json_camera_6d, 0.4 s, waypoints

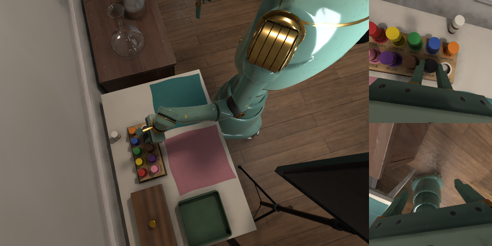R 94 -568 976, 0 28 96, 48 -84 25, 110. L -163 59 869, -48 38 79, -27 -92 27, 28. Base. Camera 1738, 0 -28 -96
{"right": {"position": [0.094, -0.568, 0.976], "rotation": [-0.876, -0.464, 0.133, 0.483, -0.840, 0.247], "gripper": 0.110}, "left": {"position": [-0.163, 0.059, 0.869], "rotation": [-0.832, 0.084, -0.549, -0.273, -0.922, 0.273], "gripper": 0.028}, "base": [0.000, 0.000, 0.000]}

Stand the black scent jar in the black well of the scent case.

{"right": {"position": [0.095, -0.568, 0.976], "rotation": [-0.876, -0.464, 0.133, 0.483, -0.840, 0.248], "gripper": 0.110}, "left": {"position": [-0.163, 0.062, 0.877], "rotation": [-0.832, 0.084, -0.549, -0.273, -0.922, 0.273], "gripper": 0.020}, "base": [0.000, 0.000, 0.000]}
